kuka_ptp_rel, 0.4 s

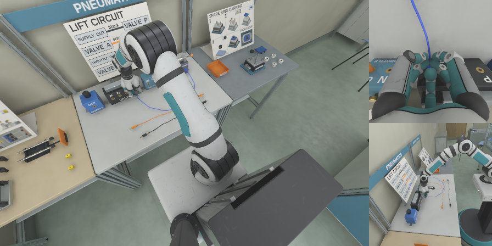R joints -9 43 88 -1 42 -26, 687 93 59, 13 1 -99, 81 58 11, 17, tips 0 -21 148, 19 -7 147, 7 0 143, 12 -17 95, -5 -9 145. Torso joints 664. Base. Camera -3 153 773, 41 -26 -87, -53 -85 0

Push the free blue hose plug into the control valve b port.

PTP_REL {A1 -0.03, A2 -0.68, A3 1.23, A4 -0.02, A5 -0.57, A6 0.06}
GRIP(16.8)
SET_middle({middle_x -2.0, middle_y 4.4, middle_z 2.5})
SET_ring({ring_x 0.1, ring_y 0.0, ring_z -2.0})
SET_base({forward 0.4, left 0.0, turn_left -0.01})
